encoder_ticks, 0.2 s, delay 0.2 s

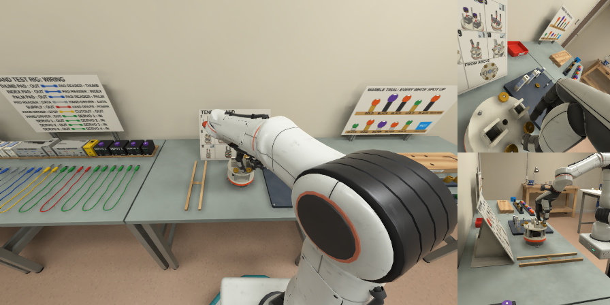R joints -24 4 106 -65 92 79, 549 70 117, 0 0 -100, 33 -94 0, 17, tips 22 40 176, 22 93 178, 9 62 106, -14 57 93, -30 56 85. Torso joints 358. Base. Camera 27 158 620, 78 1 -62, 1 -100 0
1775,2096,3252,1303,3092,2944,17,22,40,176,22,93,178,9,62,106,-14,57,93,-30,56,85,358,0,0,2048

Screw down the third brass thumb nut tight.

1775,2096,3258,1305,3087,2951,8,22,46,175,22,86,176,9,62,103,-14,57,92,-30,56,83,358,0,0,2048
